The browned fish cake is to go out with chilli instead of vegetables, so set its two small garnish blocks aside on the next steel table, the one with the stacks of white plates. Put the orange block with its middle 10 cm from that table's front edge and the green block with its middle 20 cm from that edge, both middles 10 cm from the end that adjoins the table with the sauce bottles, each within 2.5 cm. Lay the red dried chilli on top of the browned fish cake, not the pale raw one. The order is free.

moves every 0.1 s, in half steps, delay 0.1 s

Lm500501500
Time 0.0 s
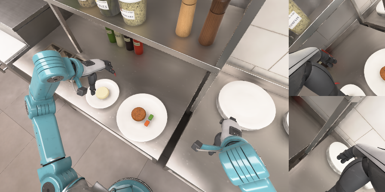C562 R557636281500600500553500585096t515488623i521606624m504606625e579634217 L452625333500600500447500415096t515512623i521394624m504394625e392632311

L504504500500502500500t500494501i500506501m500506500
L511512496500508500500t500489501i500511501m500512500
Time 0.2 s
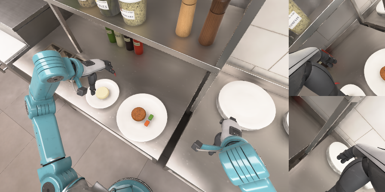C562 R557636281500600500553500585096t515488623i521606624m504606625e579634217 L453625333500600500447500415096t515511623i521396625m504395625e392632311

L521524495500516500500t500489501i500512501m500512500e489508499
L529534492500524500500t500487500i500512500m500512500e482506496
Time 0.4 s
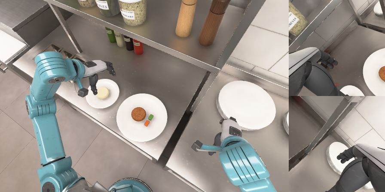C562 R557636281500600500553500585096t515488623i521606624m504606625e579634217 L455628332500600500442500418083t515502624i521405626m504404625e392633311

L535540488498532499500t500488500i500511500m500512500e484508496
L538542487498536499500t500488500i500511500m500512500
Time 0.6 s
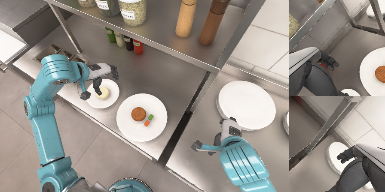C562 R556636281500600500553500585096t515488623i521606624m504606625e579634217 L458632331500600500433500425069t515495624i521412626m504411625e390633310

L537542489498538499500t500487500i500511500m500512500
L535540488498538499500t500489500i500512500m500512500
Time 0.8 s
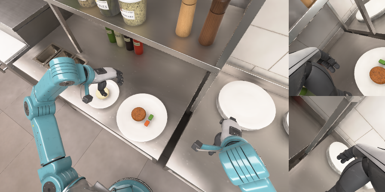C562 R557636281500600500553500585096t515488623i521606624m504606625e579634217 L462636330500600499424499435055t515489624i521418626m504418625e390636311

L531538487500538500500t500490500i500512500m500512500
L530536488500538500500t500491500i500512500m500511500
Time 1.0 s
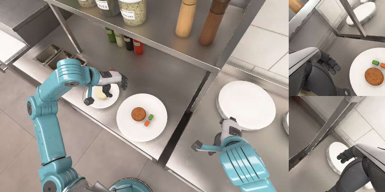C562 R556636281500600500553500585096t515488623i521606624m504606625e579634217 L466640329500600499416499446041t515482624i521426626m504426625e390638312

L531536487498538499500t500491500i500506500m500505500
L529536486498536499500t500497500i500504500m500504500e506516505
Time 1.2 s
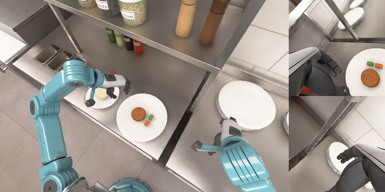C562 R556636281500600500553500585096t515488623i521606624m504606625e579634217 L469644327499600499409499459030t515477625i521432626m504431625e391641313

L529534486500536500500t500496500
L529532483500538500500t500498499i500503499e517524511
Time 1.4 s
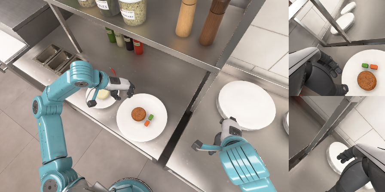C562 R556635281500600500553500585096t515488623i521606624m504606625e579633216 L472648326499600499404499471027t515475625i521433626m504432625e392642314

L529536486500538500500t500493498i500506498m500503499
L529538487498538499500t500499500i500501500m500501500
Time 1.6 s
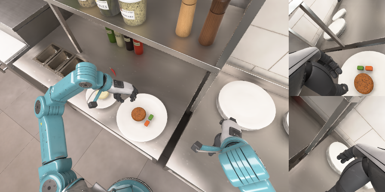C562 R557636281500600500553500585096t515488623i521606624m504606625e579634217 L475652324499600499401499485023t515472624i521435625m504433625e395646315

L527532482501538498500i500498501
L526532479500538500500m500499500
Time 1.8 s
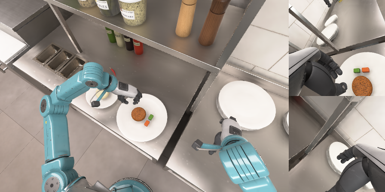C562 R556635280500600500553500585096t515488623i521606624m504606625e579634217 L479656322499600500400499503023t515473624i521434625m504434625e397648316

L529536481500538500500
L530538479500536500500
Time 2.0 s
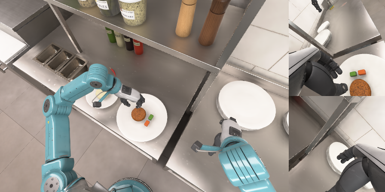C562 R557636281500600500553500585096t515488623i521606624m504606625e579634217 L481659320499600500401499513024t515473624i521434626m504434625e400650317

L530540475500536500500
L533542474500538500500
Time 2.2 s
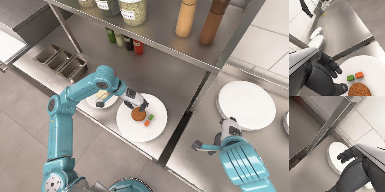C562 R556636281500600500553500585096t515488623i521606624m504606625e579634217 L484663318499600500403499526024t515473624i521434626m504433625e403652318

L535546475500536500500
L536544473501534498500
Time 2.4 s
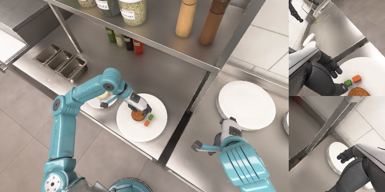C562 R557636281500600500553500585096t515488623i521606624m504606625e579634217 L488668315499600500408499539024t515473624i521434626m504433625e407655319

L529538474501528498500
L521528481500518500500
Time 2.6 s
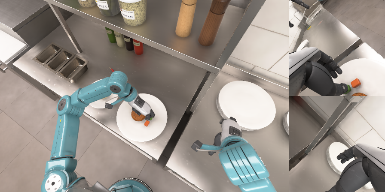C562 R557636281500600500553500585096t515488623i521606624m504606625e579634217 L491672312500600500413500549024t515473624i521434626m504433625e410658319

L512516490500508500500
L504506496
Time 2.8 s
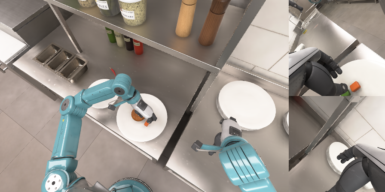C562 R557636281500600500553500585096t515488623i521606624m504606625e579634217 L493674311500600500415500552024t515473624i521434626m504433625e412659319

hold
hold
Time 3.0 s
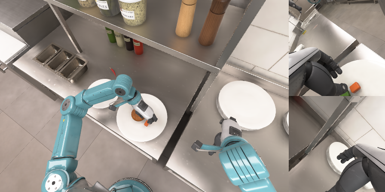C562 R556636281500600500553500585096t515488623i521606624m504606625e579634217 L493674311500600500415500552024t515473624i521434626m504433625e412659319

L500502500
L500514500500502500500
L500530500e492510498
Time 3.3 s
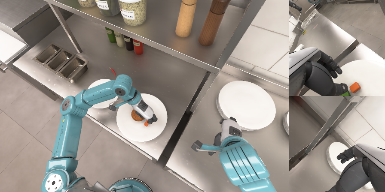C562 R557636281500600500553500585096t515488623i521606624m504606625e579634217 L493675311500600500415500552024t515473624i521434626m504433625e412659319

L501556498498502499500
L499572497
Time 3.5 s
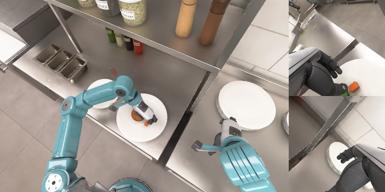C562 R557636281500600500553500585096t515488623i521606624m504606625e579634217 L493678311500600500415500553024t515473624i521434626m504433625e410661319

L498568499
L500552500
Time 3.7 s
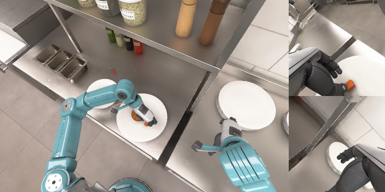C562 R557636281500600500553500585096t515488623i521606624m504606625e579634217 L493687310500600500415500553024t515473624i521434626m504433625e408666318

L500536500
L500528500
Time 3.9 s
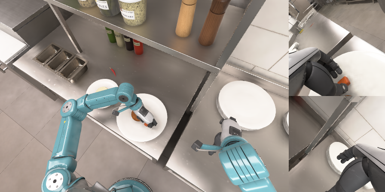C562 R557636281500600500553500585096t515488623i521606624m504606625e579634217 L493691310500600500415500553024t515473624i521434626m504433625e408668318

L499516502
hold
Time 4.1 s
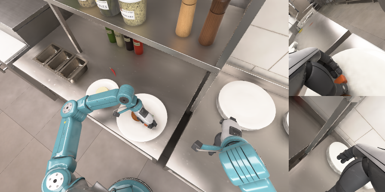C562 R557636281500600500553500585096t515488623i521606624m504606625e579634217 L493694310500600500415500553024t515473624i521434626m504433625e407669318

L500500500
Lt500497500i500504500m500502500
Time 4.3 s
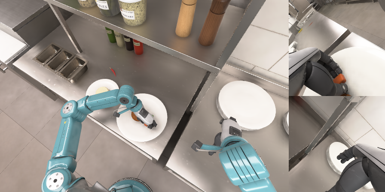C562 R556636281500600500553500585096t515488623i521606624m504606625e579634217 L493694310500600500415500553024t515473624i521434626m504433625e407669318

Lt500494500i500506500m500504500
Li500506500m500504500
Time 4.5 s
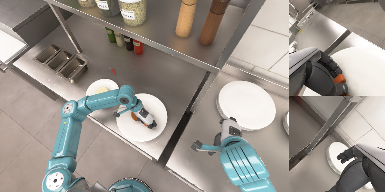C562 R557636281500600500553500585096t515488623i521606624m504606625e579634217 L493694310500600500415500553020t515471624i521436626m504435625e407669318

Lt500495500m500504500
Lt500498499i500503499m500499500
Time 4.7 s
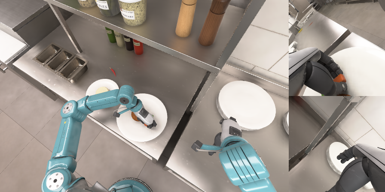C562 R557636281500600500553500585096t515488623i521606624m504606625e579634217 L493694310500600500415500553017t515470625i521438626m504437625e407669318

L500490500t500494498i500505498m500501499
L500478500t501490497i500508497m500502499
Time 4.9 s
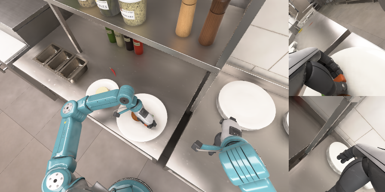C562 R556636281500600500553500585096t515488623i521606624m504606625e579634217 L493693310500600500415500553017t515470624i521438626m504436625e408668318

L500462500t501489497
L500452500m500503499e509470504
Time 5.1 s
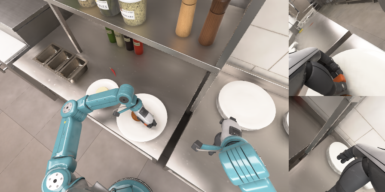C562 R557636281500600500553500585096t515488623i521606624m504606625e579634217 L493690310500600500415500553016t515469624i522439625m504437625e408667318

L500456500i499507498
L502468501
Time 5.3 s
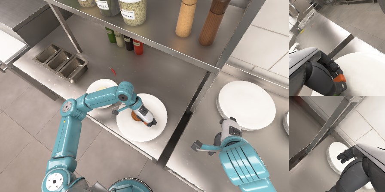C562 R557636281500600500553500585096t515488623i521606624m504606625e579634217 L493685310500600500415500553016t515469624i522439625m504437625e409664319

L500484500t502490497
hold
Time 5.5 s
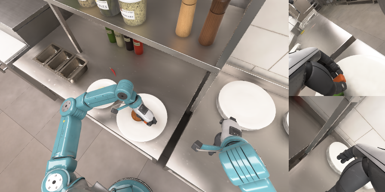C562 R557636281500600500553500585096t515488623i521606624m504606625e579634217 L493683311500600500415500553016t515469624i521439626m504437625e409663319

hold
hold
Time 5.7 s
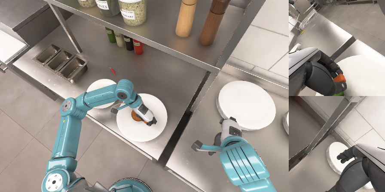C562 R556636281500600500553500585096t515488623i521606624m504606625e579634217 L493683310500600500415500553016t515469624i521439626m504437625e409663319

L511498492
L524496483500502500500
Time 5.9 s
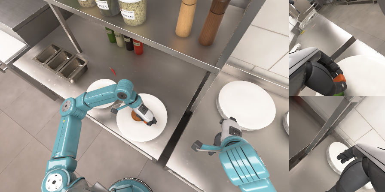C562 R556636281500600500553500585096t515488623i521606624m504606625e579634217 L494683310500600500415501553016t515469624i521439626m504437625e410663319

L546494467
L563492453
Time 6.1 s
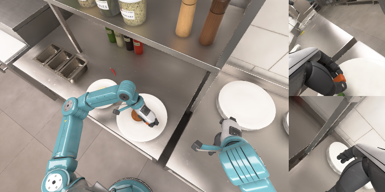C562 R556636281500600500553500585096t515488623i521606624m504606625e579634217 L498682307500600500416500554016t515469624i521439626m504437625e414662319

L577492440500502500500
L584494435e582484492
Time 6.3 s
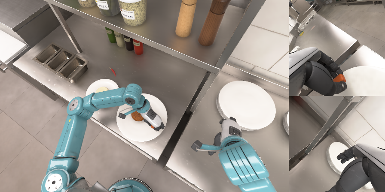C562 R556636281500600500553500585096t515488623i521606624m504606625e579634217 L506681301500600500416500554016t515469624i521438626m504437625e422661319

L587496434500502500500
L584498435
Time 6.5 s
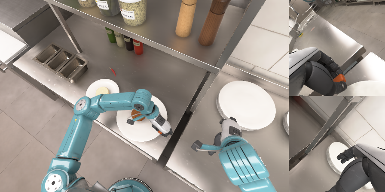C562 R556636281500600500553500585096t515488623i521606624m504606625e579634217 L517681292499600500417500555016t515469624i521438626m504437625e431659317

L584504435501502498500
L586508435501504498500
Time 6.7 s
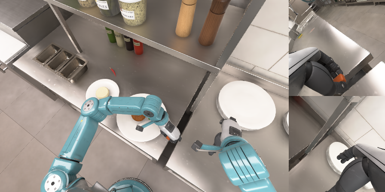C562 R557636281500600500553500585096t515488623i521606624m504606625e579634217 L524681287499600500417500556016t515469624i521438626m504437625e441659315

L586514435e580492464
L583522436501502498500
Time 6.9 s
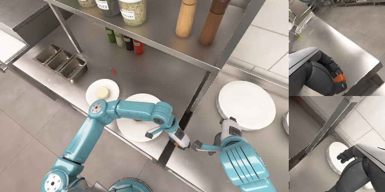C562 R557636281500600500553500585096t515488623i521606624m504606625e579634217 L533682280499600500418499557016t515469624i521438626m504437625e450658311

L579534441
L571544448499502497500
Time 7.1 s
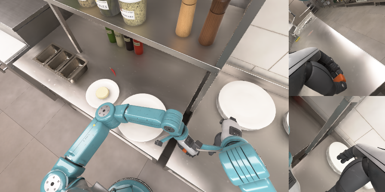C562 R556636281500600500553500585096t515488623i521606624m504606625e579634217 L541686274499600500418500557016t515469624i521438626m504437625e457658306

L549548464
L528544480e518510487
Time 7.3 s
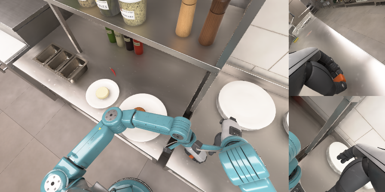C562 R557636281500600500553500585096t515488623i521606624m504606625e579634217 L547691269500600500418500558016t515469624i521438626m504437625e462661303

L511536492
L504524497t501493498i500506498m500502499e498496504
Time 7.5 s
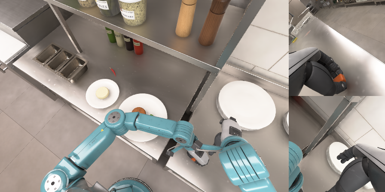C562 R556636281500600500553500585096t515488623i521606624m504606625e579634217 L549694268500600500418500558016t515469624i521438626m504437625e463661302

L500514500500500500500t500498500i500502500m500501500
Lt500501500i500499500m500499500
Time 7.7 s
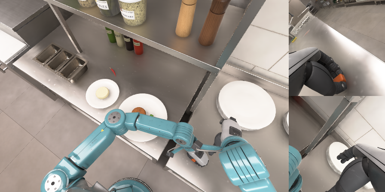C562 R557636281500600500553500585096t515488623i521606624m504606625e579634217 L549696268500600500418500558016t515469624i521438626m504437625e463660303

Lt500501500i500498500m500498500
Lt500501500i500498500m500497500
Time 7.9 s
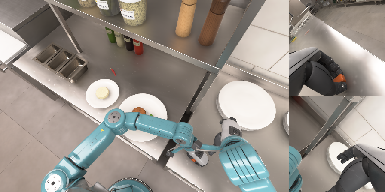C562 R556636281500600500553500585096t515488623i521606624m504606625e579634217 L549696268500600500418500558019t515470624i521437626m504436625e463660303

Lt500502500i500497500m500497500
Lt500505500i500493500m500494500
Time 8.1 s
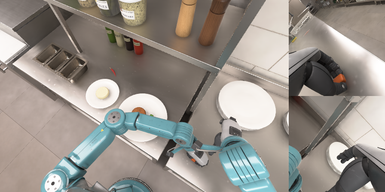C562 R556636281500600500553500585096t515488623i521606624m504606625e579634217 L549696268500600500418500558021t515471624i521436626m504434625e463660303

Lt500506500m500496500
Lm500497500
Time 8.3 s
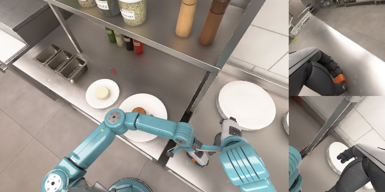C562 R556636281500600500553500585096t515488623i521606624m504606625e579634217 L549696268500600500418500558028t515474624i521431626m504431625e463660303

hold
hold
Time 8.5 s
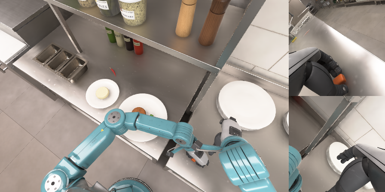C562 R557636281500600500553500585096t515488623i521606624m504606625e579634217 L549696268500600500418500558032t515476624i521430626m504430625e463660303

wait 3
L500488500
L498472499
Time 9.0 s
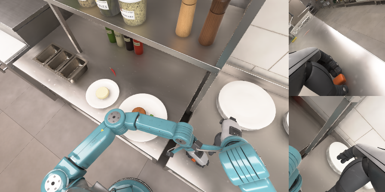C562 R557636281500600500553500585096t515488623i521606624m504606625e579634217 L549696268500600500418500558032t515477624i521430626m504430625e463660303

L493452505
L483440516t500497500i500504499m500502500
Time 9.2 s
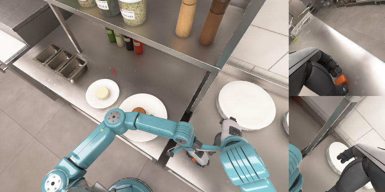C562 R557636281500600500553500585096t515488623i521606624m504606625e579634217 L548692268500600500418500558032t515477624i521430626m504430625e463658303

L462436537t501497500m500501500
L444440555501502498500t501489498i499508498m500503499
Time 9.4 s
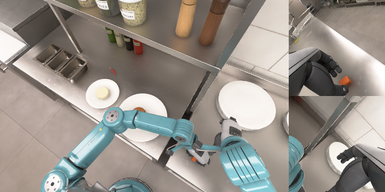C562 R557636281500600500553500585096t515488623i521606624m504606625e579634217 L546686270500600500418500558029t515475624i521431625m504431625e460655305

L433452567t500499500i500499500m500500501e436480539
L429464574500500500500t500493499i500503500m500502500
